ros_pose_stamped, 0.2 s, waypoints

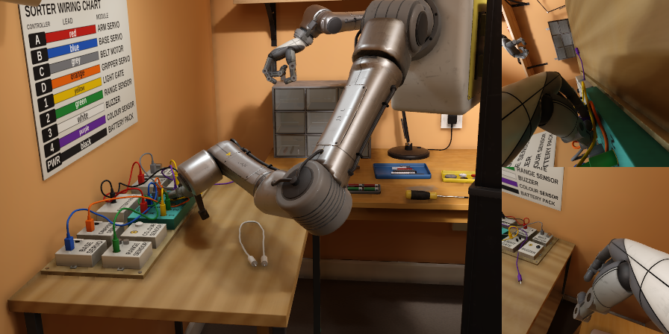R 599 -248 243, -12 32 -94, 94 34 0, 10, tips 17 32 122, 18 69 123, 7 47 80, -11 44 71. L 600 290 52, 88 -5 -46, 5 100 -2, 0, tips 18 -39 121, 19 -60 122, 7 -47 72, -11 -44 64. Base. Camera -345 1419 545, 52 -81 -28, -85 -53 -4
right_pose: {position: {x: 0.5993, y: -0.2483, z: 0.2435}, orientation: {x: -0.567, y: -0.805, z: -0.100, w: 0.144}}
right_gripper: {position: 0.0097}
right_thumb: {thumb_x: 0.0166, thumb_y: 0.0320, thumb_z: 0.1224}
right_index: {index_x: 0.0180, index_y: 0.0692, index_z: 0.1233}
right_middle: {middle_x: 0.0068, middle_y: 0.0466, middle_z: 0.0795}
right_ring: {ring_x: -0.0109, ring_y: 0.0435, ring_z: 0.0714}
left_pose: {position: {x: 0.6002, y: 0.2902, z: 0.0520}, orientation: {x: 0.015, y: 0.856, z: -0.023, w: 0.517}}
left_gripper: {position: 0.0000}
left_thumb: {thumb_x: 0.0179, thumb_y: -0.0393, thumb_z: 0.1214}
left_index: {index_x: 0.0194, index_y: -0.0603, index_z: 0.1222}
left_middle: {middle_x: 0.0073, middle_y: -0.0473, middle_z: 0.0725}
left_ring: {ring_x: -0.0110, ring_y: -0.0441, ring_z: 0.0641}
base: {forward: 0.0000, left: 0.0000, turn_left: 0.000}

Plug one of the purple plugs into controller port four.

right_pose: {position: {x: 0.6008, y: -0.2478, z: 0.2428}, orientation: {x: -0.567, y: -0.805, z: -0.099, w: 0.144}}
right_thumb: {thumb_x: 0.0164, thumb_y: 0.0318, thumb_z: 0.1225}
right_index: {index_x: 0.0178, index_y: 0.0692, index_z: 0.1232}
right_middle: {middle_x: 0.0068, middle_y: 0.0466, middle_z: 0.0797}
right_ring: {ring_x: -0.0109, ring_y: 0.0435, ring_z: 0.0715}
left_pose: {position: {x: 0.6009, y: 0.2896, z: 0.0368}, orientation: {x: 0.015, y: 0.859, z: -0.023, w: 0.511}}
left_thumb: {thumb_x: 0.0215, thumb_y: -0.0695, thumb_z: 0.1062}
left_index: {index_x: 0.0249, index_y: -0.0341, index_z: 0.1044}
left_middle: {middle_x: 0.0072, middle_y: -0.0473, middle_z: 0.0695}
left_ring: {ring_x: -0.0110, ring_y: -0.0451, ring_z: 0.0611}
base: {forward: 0.0000, left: -0.0001, turn_left: 0.000}
